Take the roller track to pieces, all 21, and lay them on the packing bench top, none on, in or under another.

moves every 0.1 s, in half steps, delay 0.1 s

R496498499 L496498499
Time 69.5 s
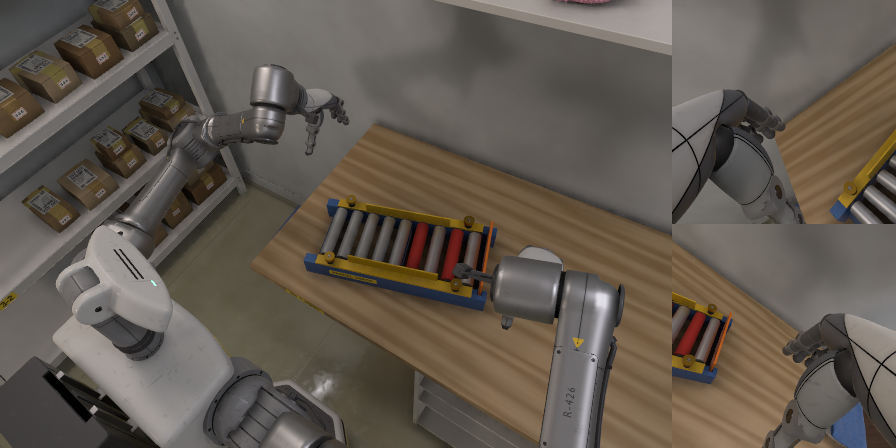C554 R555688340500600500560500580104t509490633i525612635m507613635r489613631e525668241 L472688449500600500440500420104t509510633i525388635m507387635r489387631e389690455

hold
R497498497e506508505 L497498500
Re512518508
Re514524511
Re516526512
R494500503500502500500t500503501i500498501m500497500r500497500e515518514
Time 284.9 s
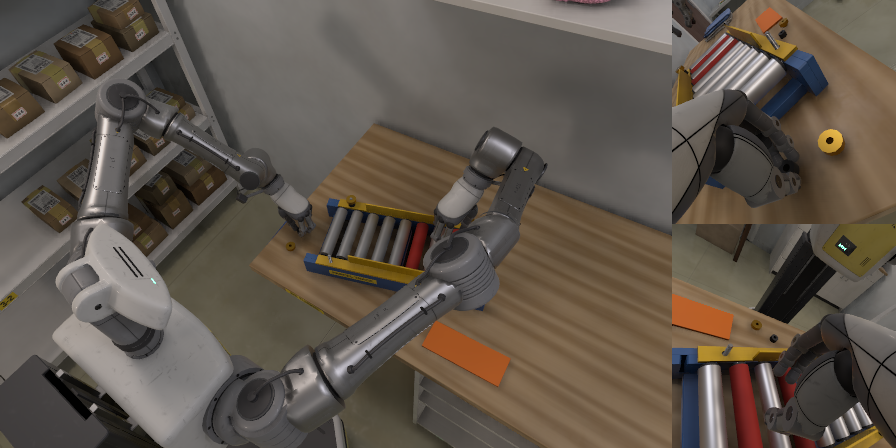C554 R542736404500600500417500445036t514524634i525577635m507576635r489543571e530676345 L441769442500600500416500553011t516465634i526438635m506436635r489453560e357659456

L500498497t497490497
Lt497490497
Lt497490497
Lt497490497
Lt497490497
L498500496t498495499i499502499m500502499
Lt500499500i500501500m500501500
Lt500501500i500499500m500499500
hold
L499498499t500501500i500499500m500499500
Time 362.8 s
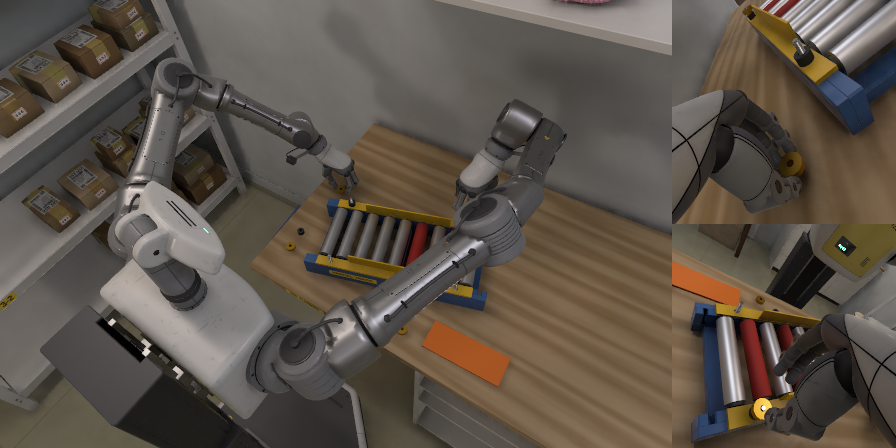C554 R558736424500600500416500445036t514524634i525577635m507576635r489543571e545676365 L472770479500600500407500538020t516468633i526429636m506435634r489454560e383664477

Lt499503500i500496500m500495500
Lt499508501i500492500m500490501r500502505
Li500494500m501491501r500503507
Li500498500m501494501r500502507
Lt500501500r500501505
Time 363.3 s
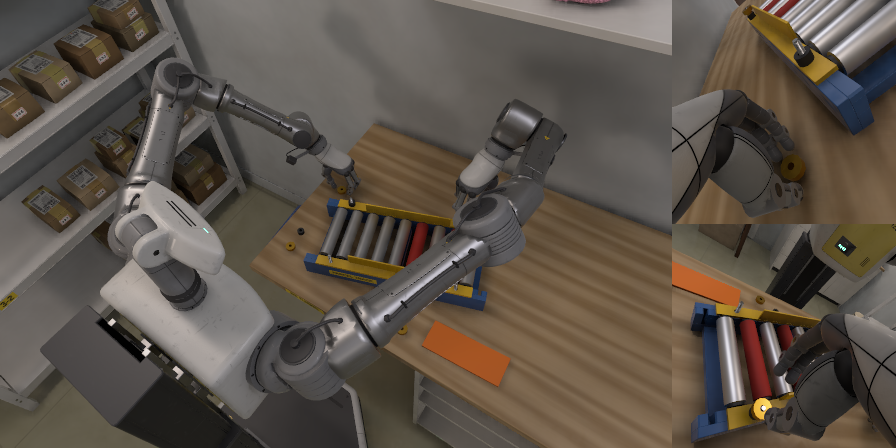C554 R558736424500600500416500445036t514524634i525577635m507576635r489543571e545676365 L472770479500600500407500538036t514476634i526421636m507425635r489456566e383664477

Lr500500504
Lm500499500
hold
hold
L499492499
L499484499
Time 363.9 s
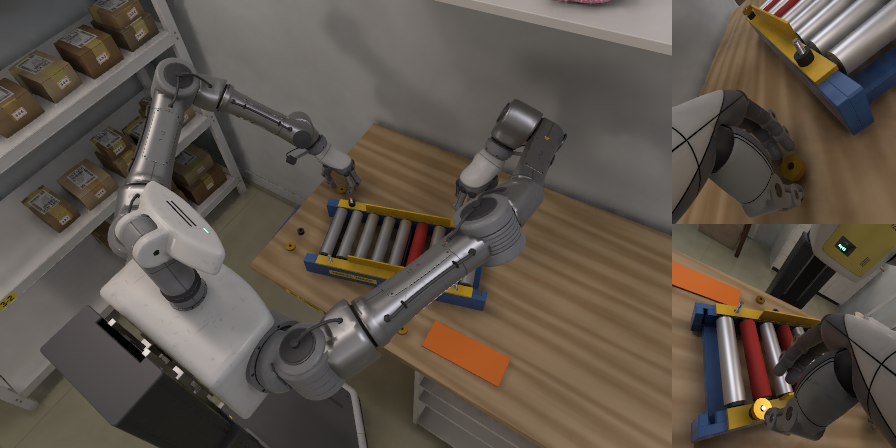C554 R558736424500600500416500445036t514524634i525577635m507576635r489543571e545676365 L472770479500600500407500538037t514476634i526422636m507422635r489457571e383664477

L499470499
L499458499
L501440496
L505426491e494464489
L508420488500502500500
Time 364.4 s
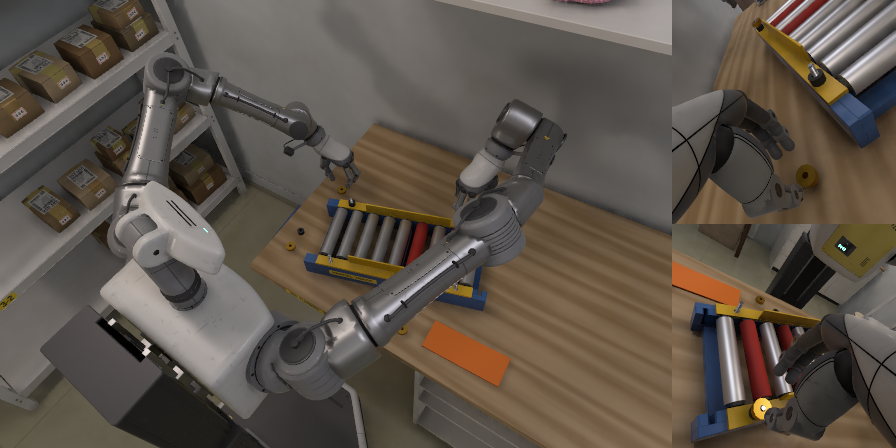C554 R558736425500600500416500445036t514524634i525577635m507576635r489543571e545676365 L472759479500600500407500538037t514476634i526422636m507422635r489457571e380659476

L509422481500508500500
L509444473499518501500
L507468466499526501500
L510486460500532500500e517522508
L510494454500536500500
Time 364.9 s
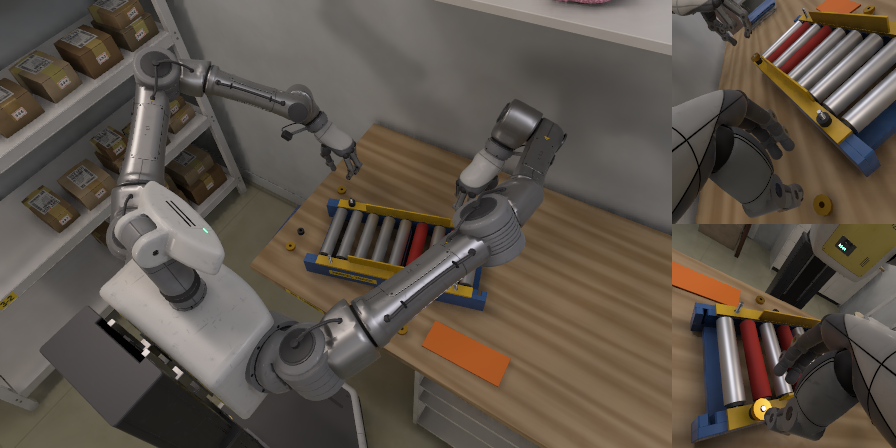C554 R558736424500600500416500445036t514524634i525577635m507576635r489543571e545676365 L474745472500600500414500551037t514476634i526422636m507422635r489457571e377654474

L513496452500538500500
L511498453500538500500
L511496453499538501500e536526506
L510496454499538501500
L510496457500536500500
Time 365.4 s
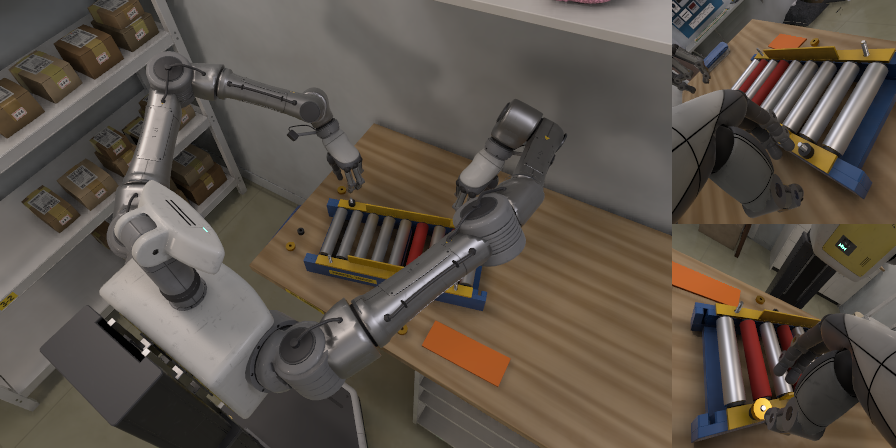C554 R558736425500600500416500445036t514524634i525577635m507576635r489543571e545675365 L478744459500600501439499580037t514476634i526422636m507422635r489457571e385660476

L509500459499534499500
L509504467499528499500e537520499
L506512476499520501500
L502516486
L498514493500502500500
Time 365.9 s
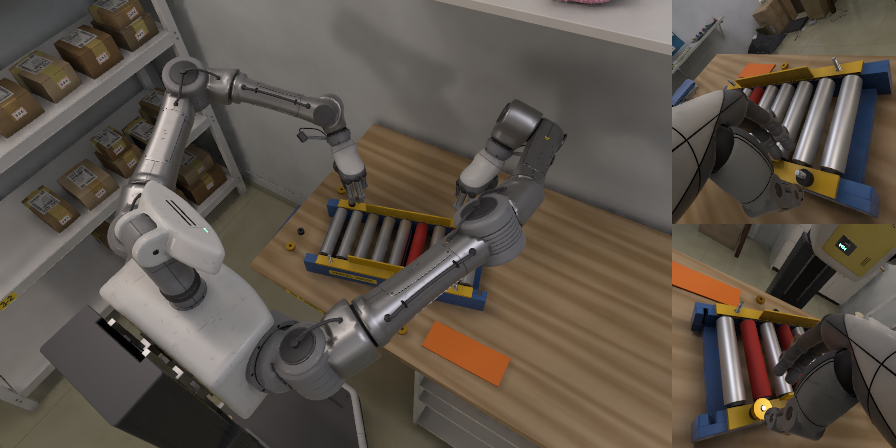C554 R558736424500600500416500445036t514524634i525577635m507576635r489543571e545675365 L480746452500600500458500591037t514476634i526422636m507422635r489457571e391663476

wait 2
L499498499
hold
Lt500499500i500503500m500501500
L499502499t500496500m500502500
L497508497t501486497i499507498m500506498r500500498
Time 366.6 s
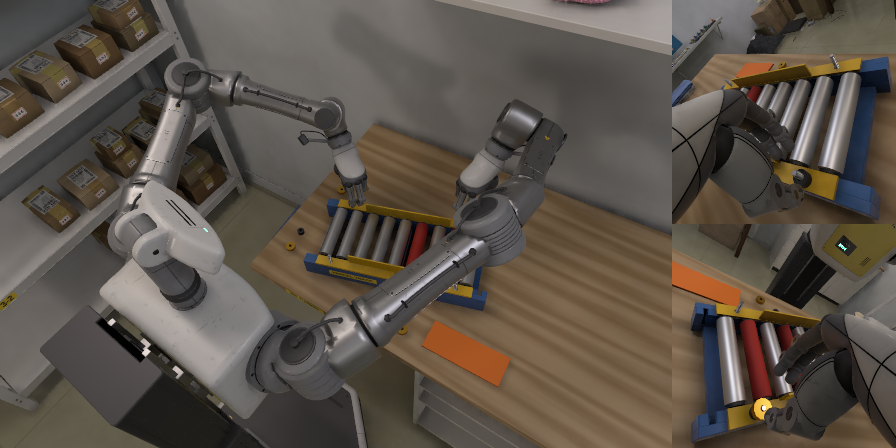C554 R558736424500600500416500445036t514524634i525577635m507576635r489543571e545675365 L480747452500600500458500591037t514476634i526423636m507423635r489457571e392664476

L497516497t500499500i500501500m500501500r500500501
L499524499t499504501r500500501
L500528500
L499526501i500499500
L497518500
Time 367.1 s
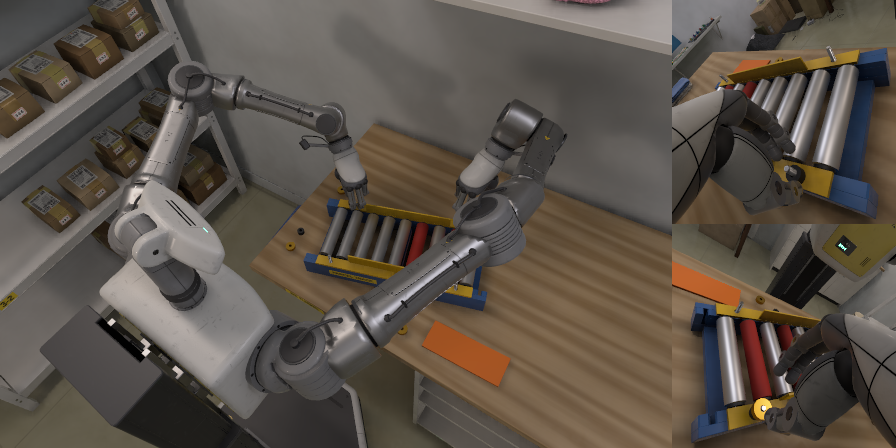C554 R558736424500600500416500445036t514524634i525577635m507576635r489543571e545675365 L480752452500600500458500591032t515473634i526426636m507425635r489457572e393668476

L499512499e510508498
hold
Li500497501
hold
Li499496501m500498501
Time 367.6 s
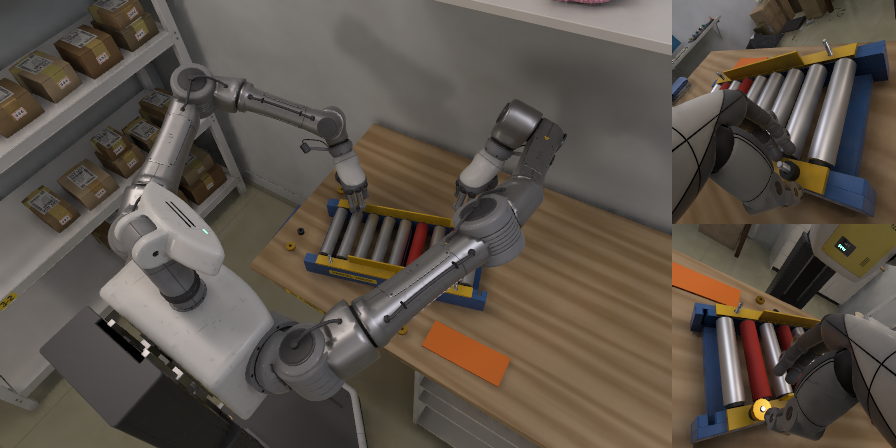C554 R558736424500600500416500445036t514524634i525577635m507576635r489543571e545676365 L480755452500600500458500591031t515474634i526427635m507426635r489457572e394669476

L499504499t500498500i499497501
Lt501495500i500502501m500502501
Lt501494500i500503501m500504501
Lt501495500i500505500
Lt501495500i500506500m500504501
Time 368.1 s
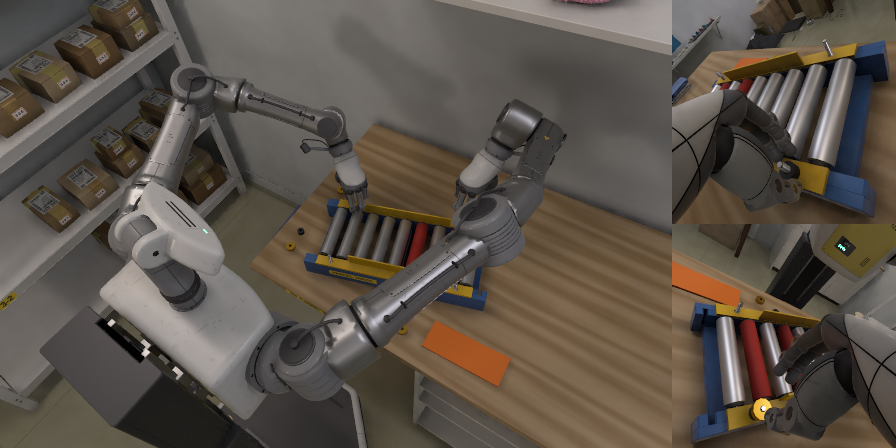C554 R558736424500600500416500445036t514524634i525577635m507576635r489543571e545676365 L480755451500600499458501591025t515470634i526430636m507428635r489457572e394669476

Lt500500499i500506500m500504501
Li500506500m500504501
Li500506500m500505501
Li500506499m500505500
Lt500501500i500502499m500505500
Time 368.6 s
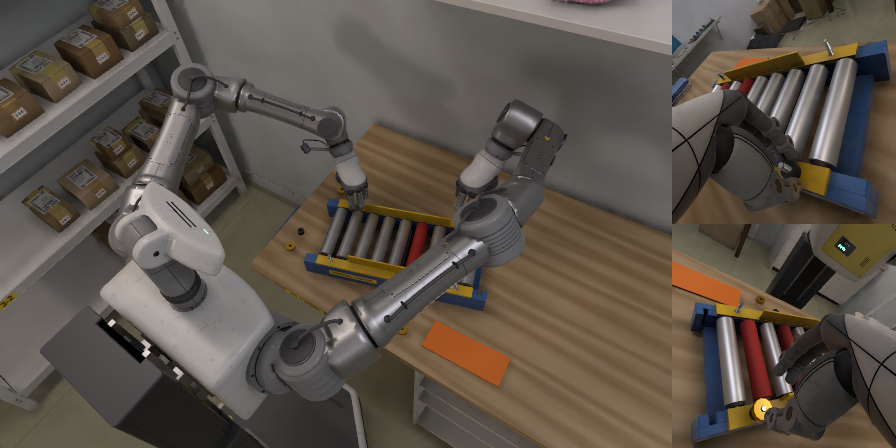C554 R558736424500600500416500445036t514524634i525577635m507576635r489543571e545676365 L481755451501600500458501591017t515469634i526438636m507434635r489457572e394669476

Lm500504500
Lm500504501
L497502500m500503501
L497498500t500498500m500498501
L497494503t501492499i499503499m500500499r500500499
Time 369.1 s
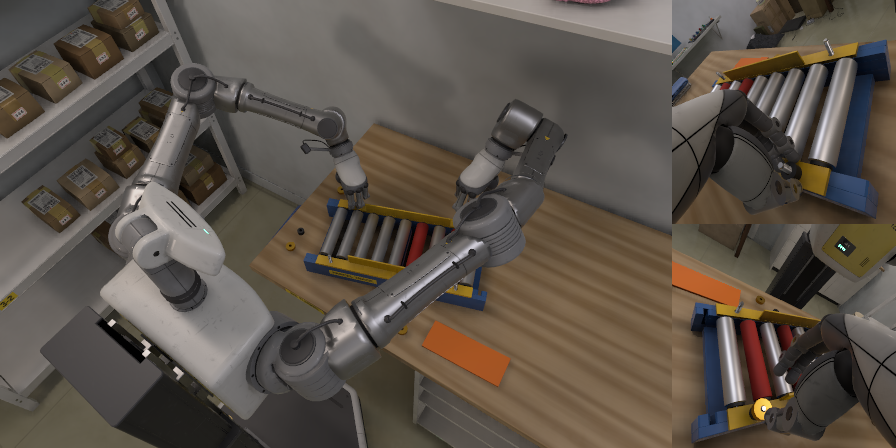C554 R558736424500600500416500445036t514524634i525577635m507576635r489543571e545676365 L481755451501600500458500591015t515471634i526440635m507441635r489457572e394669476

L496488502t501487497i498505498m500503498r500500497
L497480500t501488497i498507497m500505497
L499478499t500493498i498506498m500504498r500500497
L499478499t500493498r500500497
L497480500t500492498i499506498r500500497
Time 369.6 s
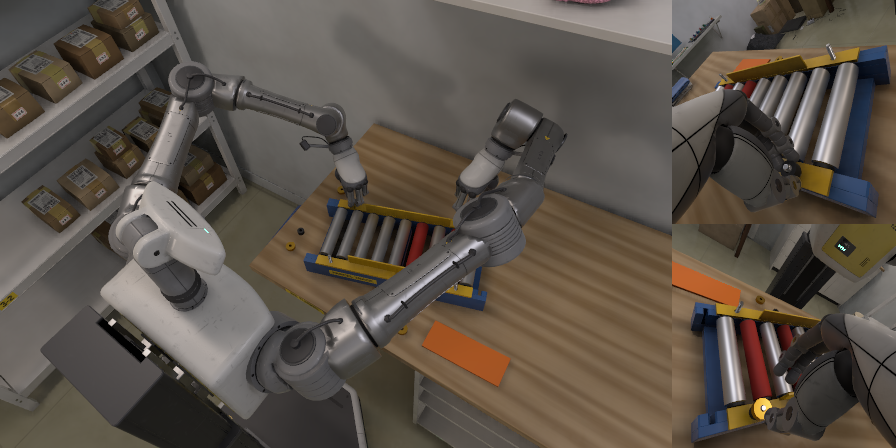C554 R558736424500600500416500445036t514524634i525577635m507576635r489543571e545676365 L480752452500600500458500591012t516468634i526439635m507440634r489457568e393667476

L497476500t500492498r500500497
L497472500t500492498r500499497
L498468511500496500500t500490498i498507498m499505498r500499497e499486499
L497468530500490500500t500490498r500499497
L497474558500482500500t500489497
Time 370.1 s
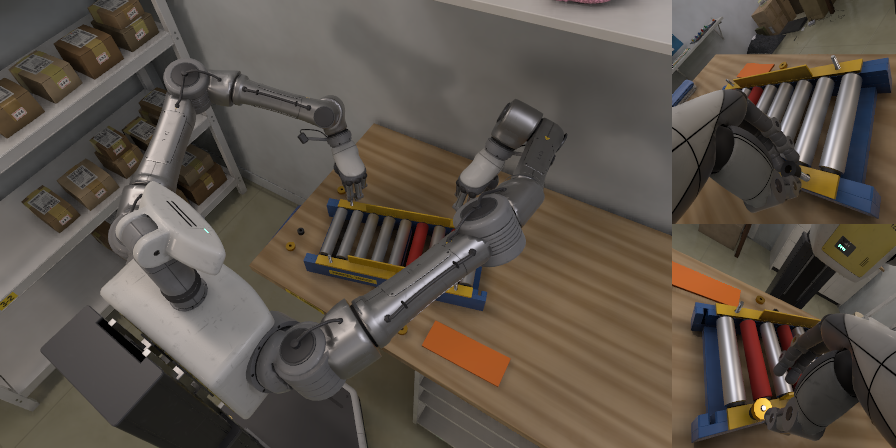C554 R558736424500600500416500445036t514524634i525577635m507576635r489543571e545675365 L480744454500600500456500590012t516468634i526440635m506440634r489455563e390663476

L497488582500474500500t500489497r500499498e489510503
L497494599500470500500t500488497i499507497r500498499
L497496602500468500500t500489497
L497502596501470501500t500488497e500516506
L495514586503472500500t499488496
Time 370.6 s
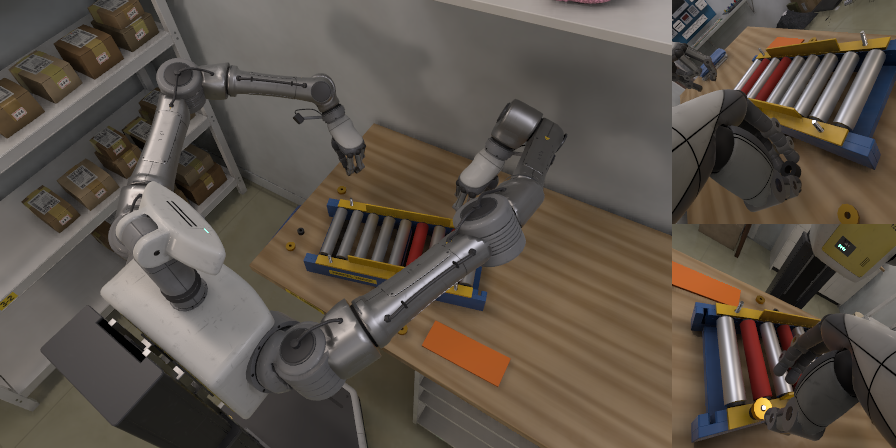C554 R558736425500600500416500445036t514524634i525577635m507576635r489543571e545675365 L480742477500600499435501576011t516468634i526440635m506440634r489453560e387666477

L496536562503480500500t499488496
L494560536501488499500t499488497e513542507
L496578516t499489497
L500584506t499489497
L500576500t499488497e523548505
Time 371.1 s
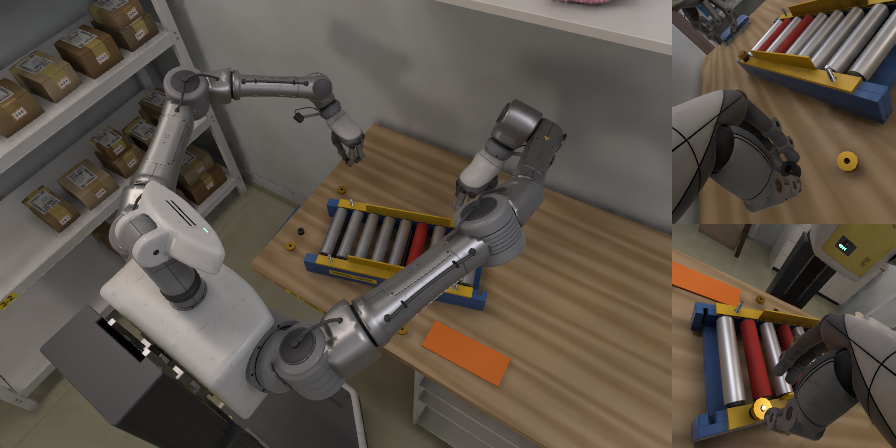C554 R558736424500600500416500445036t514524634i525577635m507576635r489543571e545676365 L480756490500600499426500567011t516468634i526440635m506440634r489453560e388676479

L498560496t499488497
L498540496t499488497
L498526496t498488497
L500512497t498489497
L498506496t498489496
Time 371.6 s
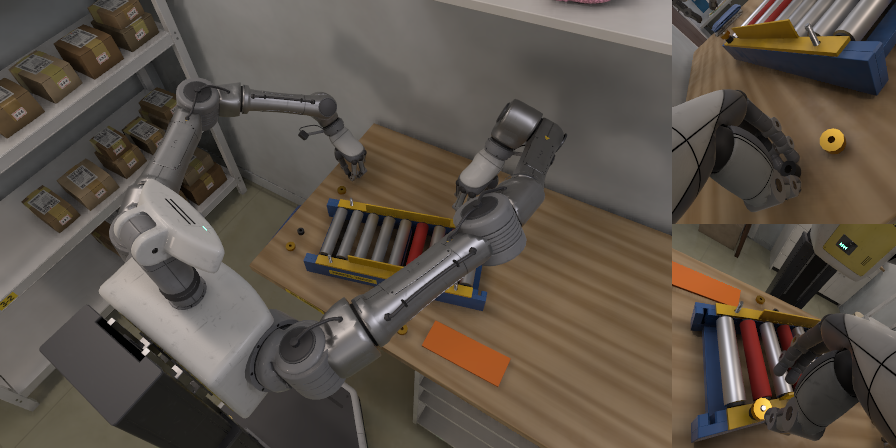C554 R558736424500600500416500445036t514524634i525577635m507576635r489543571e546675365 L480769489500600500426500567011t516468634i526440635m506440634r489453560e390682479

L497502497t498488496
Lt498488497
Lt498489497
Lt498489497
Lt498489497
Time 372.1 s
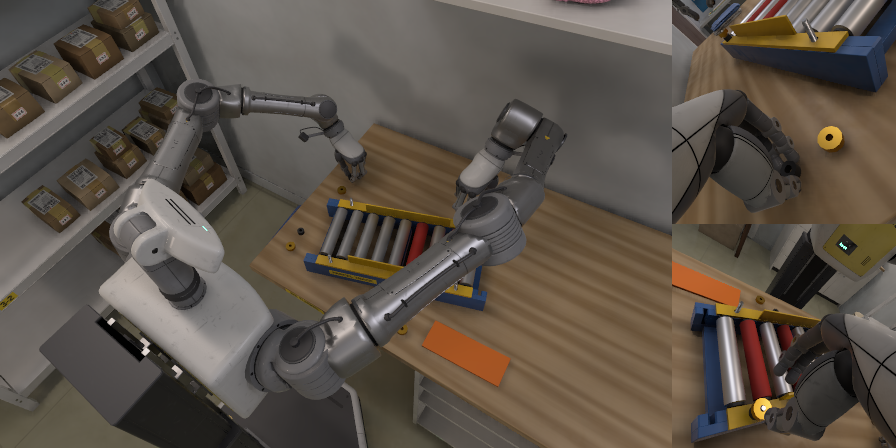C554 R558736424500600500416500445036t514524634i525577635m507576635r489543571e546675365 L480769489500600500426500567011t516468634i526440635m506441634r489453560e390682479

Lt499495499i499503499m500502499
Lt500501500i500499500m500499500
hold
Li500499500m500499500
Lt500501500i500499500m500499500
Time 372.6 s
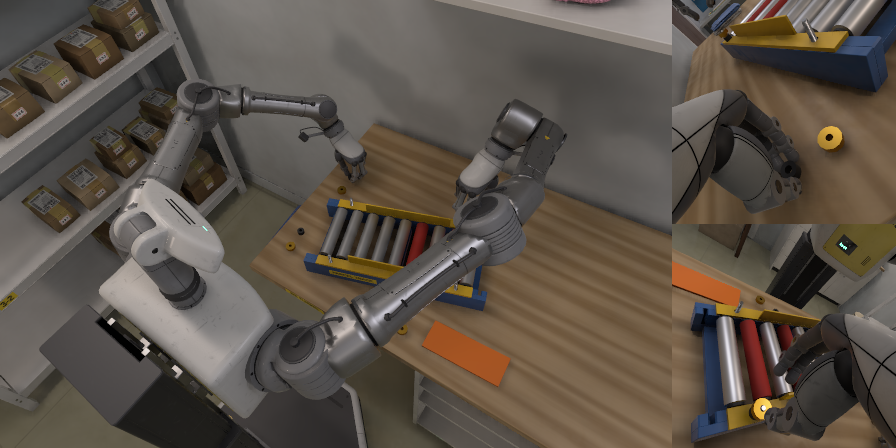C554 R558736424500600500416500445036t514524634i525577635m507576635r489543571e546675365 L480769489500600500426500567014t515469634i526438635m506439634r489453560e390682479

Li500498500m500498500
Lt499505500i500494500m500494500r500501501
Lt499508500i500488500m500488501r500502505
Lt499509500i500487500m500486501r500501506
Lt499505500m501490501r500501506
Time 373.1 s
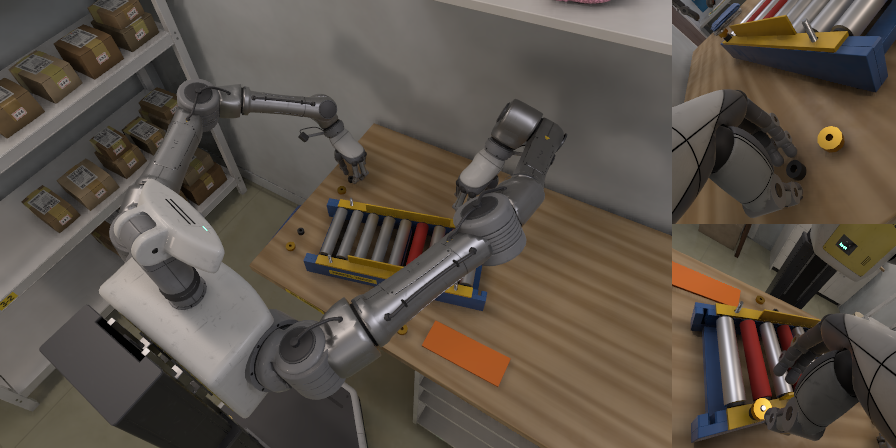C554 R558736424500600500416500445036t514524634i525577635m507576635r489543571e546675365 L480769489500600500426500567031t514476634i526429635m506429635r489455564e390682479

Lt500501500r500501505
Lt500499500r500501504
Lt500498500r500501503
hold
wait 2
Le497528503
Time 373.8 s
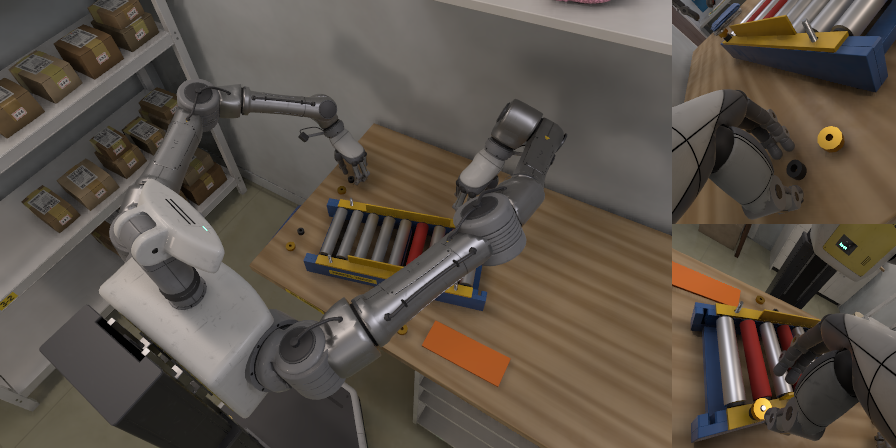C554 R558736424500600500416500445036t514524634i525577635m507576635r489543571e546675365 L480769489500600500426500567039t514477634i526423635m507422636r489457571e390682479

Le486550506
Le480562506
Re495508511 L499498499e483564503
Le486566500
Le493568499
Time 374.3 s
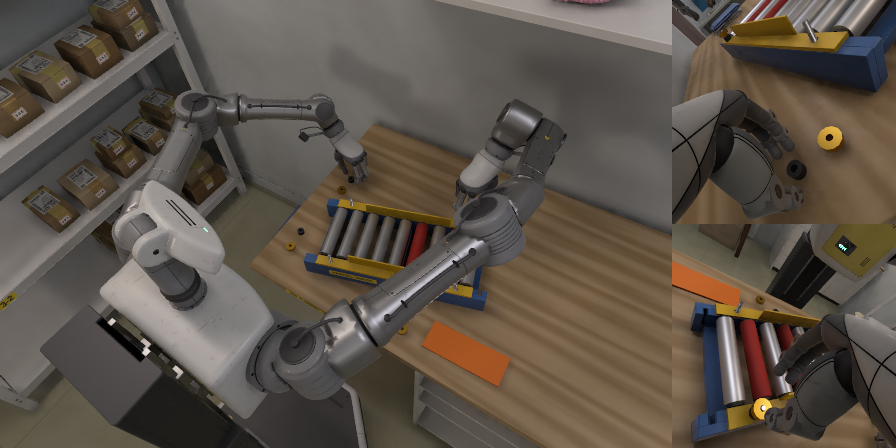C554 R558736424500600500416500445036t514524634i525577635m507576635r489543571e545675365 L480769489500600500426500567039t514477634i526423635m507422636r489457571e385692481

L499496499e496552496
L499488499e500530497
L499474499
L499462499500498500500
L500440497500496500500
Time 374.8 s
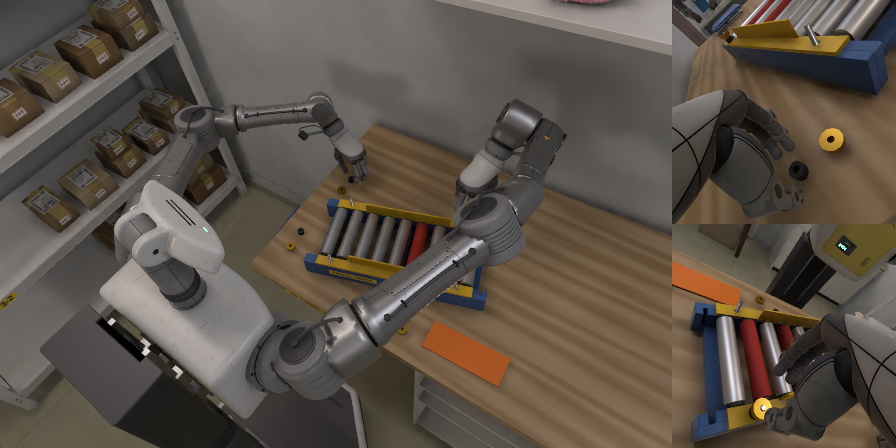C554 R558737424500600500416500445036t514524634i525577635m507576635r489543571e545675365 L480767489500600500426500567039t514477634i526423635m507422636r489457571e382701480

L498426496500492500500
L497420494500484500500
L497424489500478500500
L495440485500472500500e475458501
L491462480500468500500
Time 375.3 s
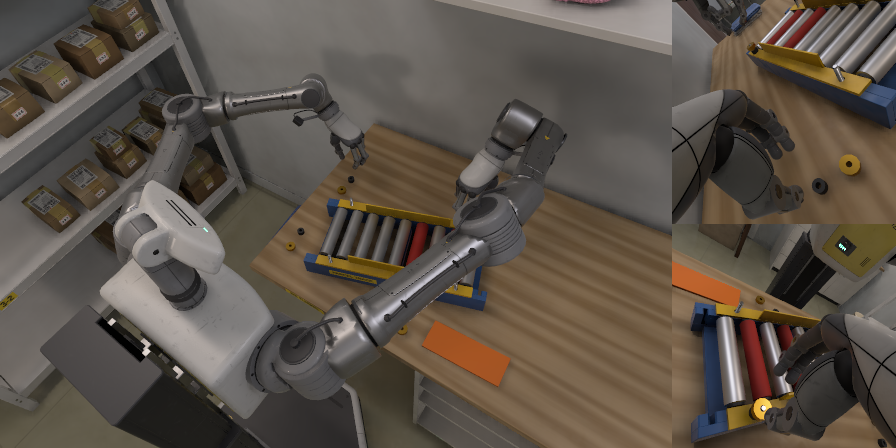C554 R558736424500600500416500445036t514524634i525577635m507576635r489543571e545675365 L480749488500600500419500559039t514477634i526423635m507422636r489457571e377692481

L489476476500464500500
L491478475500462500500
L489480473500462500500
L489480473499464499500
L489480473499464499500
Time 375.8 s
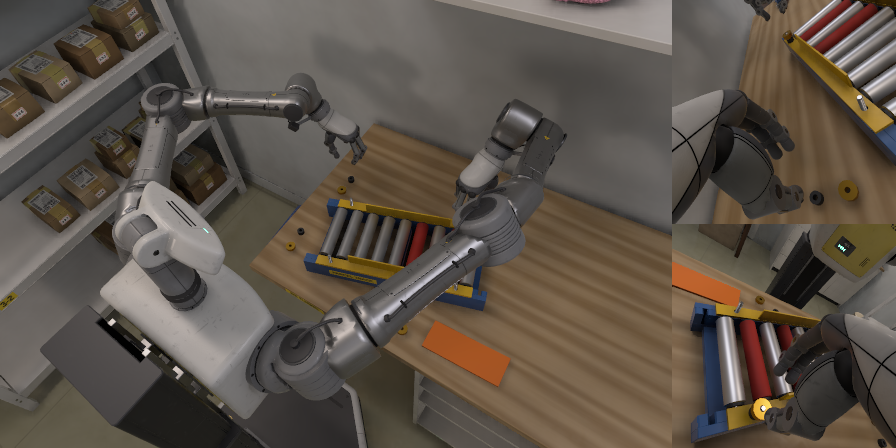C554 R558736424500600500416500445036t514524634i525577635m507576635r489543571e545676365 L477741482499600501403499526039t514477634i526423635m507422636r489457571e366681481

L491480475500462500500
L491480475500462500500e489482498
L491480475500462500500
L492482473500462500500
L491486475500462500500
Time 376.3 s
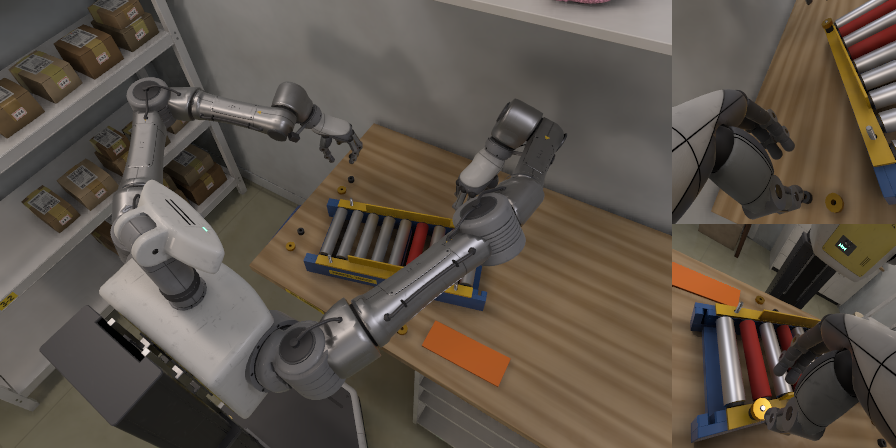C554 R558736425500600500416500445036t514524634i525577635m507576635r489543571e545675365 L475737477499600500400499495039t514477634i526423635m507422636r489457571e362677480

L491488478500462500500
L489490479500462500500
L489492479500462500500
L491492480500462500500e516498501
L491492480500464500500
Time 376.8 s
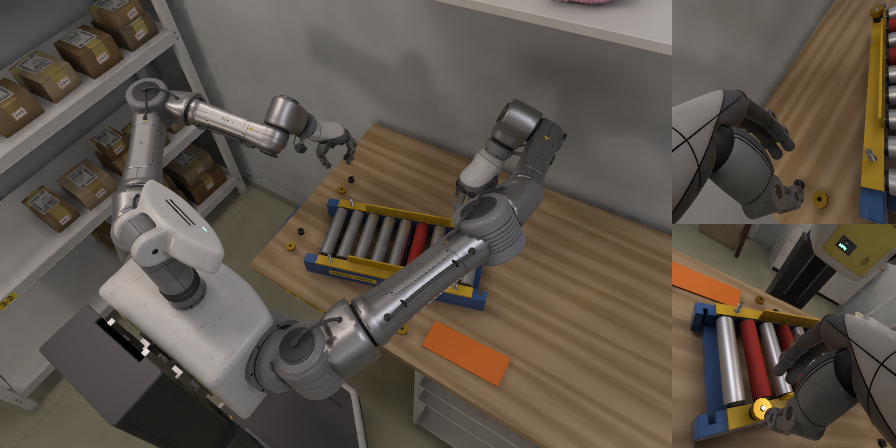C554 R558736424500600500416500445036t514524634i525577635m507576635r489543571e545675365 L473734471500600500408500461039t514477634i526423635m507422636r489457571e362678480

L492492479500464500500
L491492480500462500500
L491492480500462500500
L489492479501462501500
L491492480501462501500
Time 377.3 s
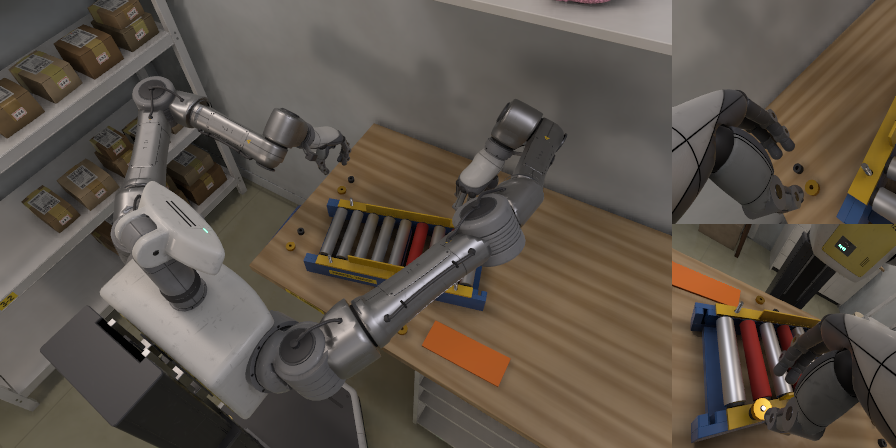C554 R558736424500600500416500445036t514524634i525577635m507576635r489543571e545676365 L471732467501600499427500432039t514477634i526423635m507422636r489457571e367677480

L491492480501464501500
L491492480500464503500e542486499
L491492480499464501500e542474496
L490494482499464501500
L492494485501472501500
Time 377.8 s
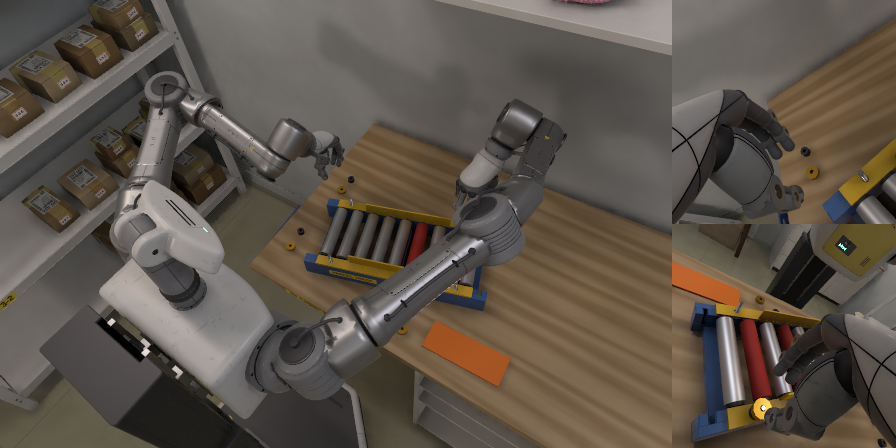C554 R558736425500600500416500445036t514524634i525577635m507576635r489543571e545675365 L468730462501600500454500411039t514477634i526423635m507422636r489457571e376674480

L494496492501482501500
L497498494500492503500
L497498497
hold
hold
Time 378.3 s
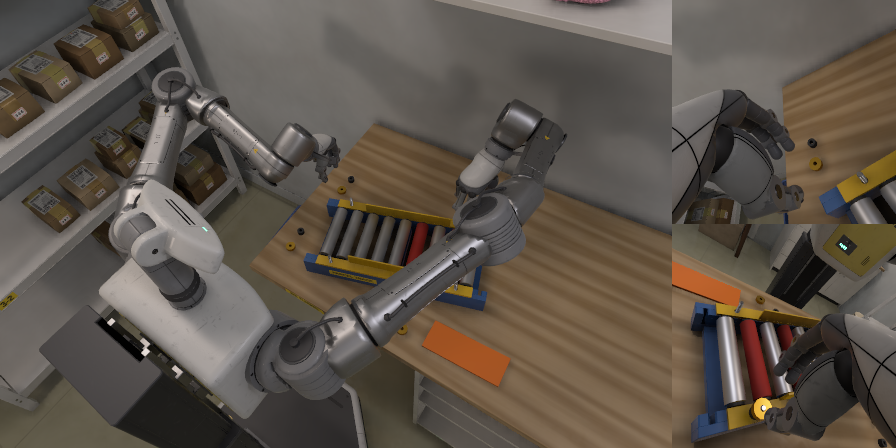C554 R558736424500600500416500445036t514524634i525577635m507576635r489543571e545675365 L467730460500600500468500405039t514477634i526423635m507422636r489457571e381672479

R497498497500508500500i500501500m500501501
R497500497500516500500t500498500i500502500m500502501
R497504497500526500500
R497506500500534500500
R497506500500538500500
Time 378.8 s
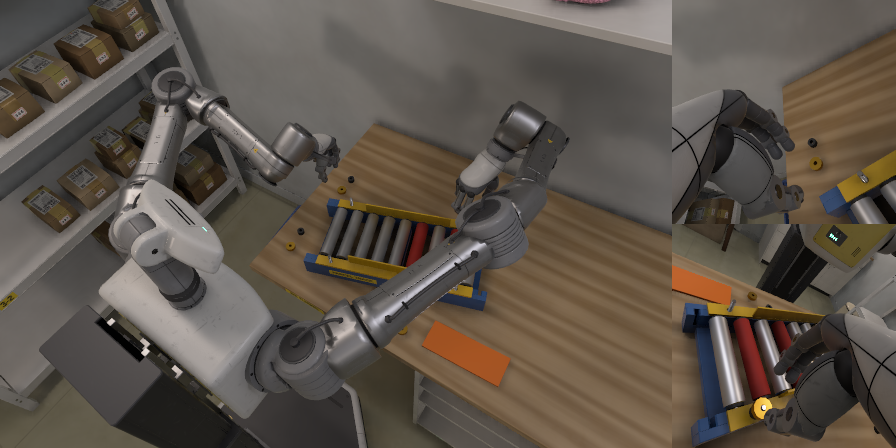C554 R558737424500600500411500455039t514523634i525578635m507578636r489543571e547676363 L467730460500600500467500405039t514477634i526423635m507422636r489457571e381672479

R496504499500538500500
R496504499501538501500
R496504499503538500500
R496504499503538500500
R496504499501538501500
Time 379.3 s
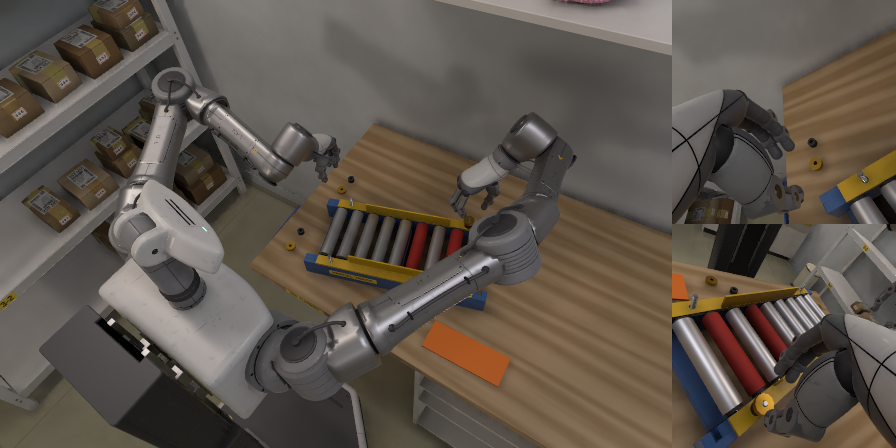C554 R557739425500600499401500488039t514523634i525578635m507578636r489543571e551676355 L467730460500600500467500405039t514477634i526423635m507422636r489457571e381672479

R497504500501538501500
R497504500500538500500
R496504499500538500500
R496504499503538500500
R497504500503538500500
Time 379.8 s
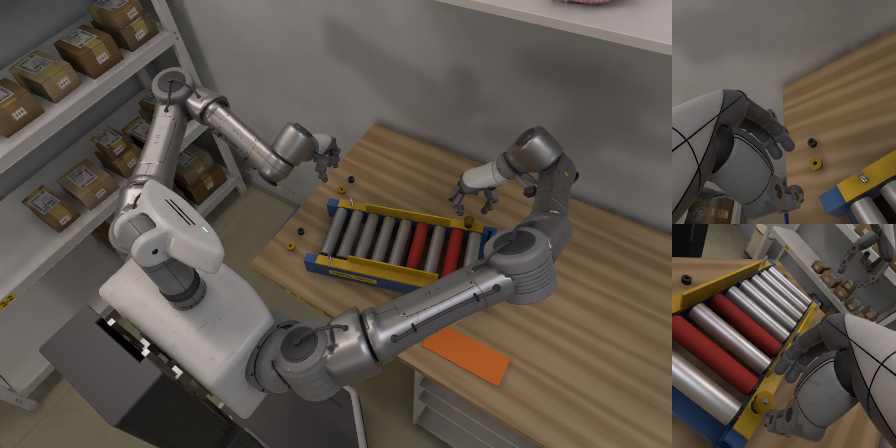C554 R557741425500600499404500526040t514523634i525578635m507578636r489543571e555675343 L467730460500600500467500405039t514477634i526423635m507422636r489457571e381672479

R497504500500538500500
R497504500500538500500
R497504500503538500500
R497506500503538500500
R497506500501538499500
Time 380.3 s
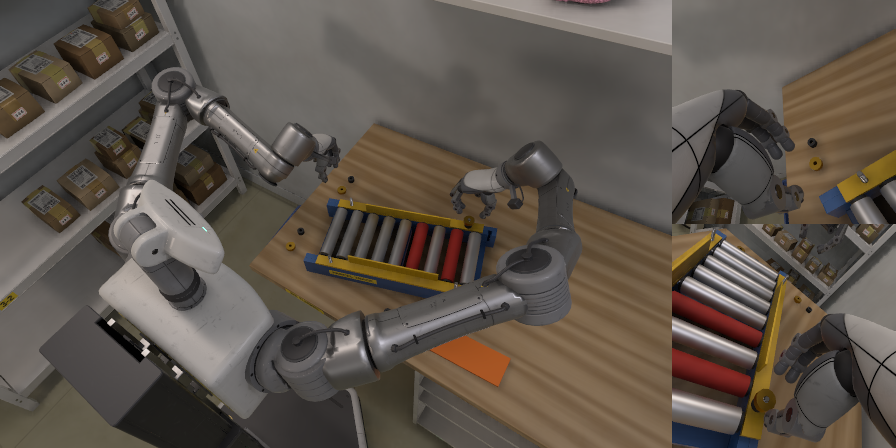C554 R557742426500600499417500555040t514523634i525578635m507578636r489543571e557674335 L467730460500600500467500405039t514477634i526423635m507422636r489457571e381672479

R496504499500538500500e501486479
R494504500501534501500 Le501496499
R496510499503524500500
R499514499501512499500
R499514499500504500500
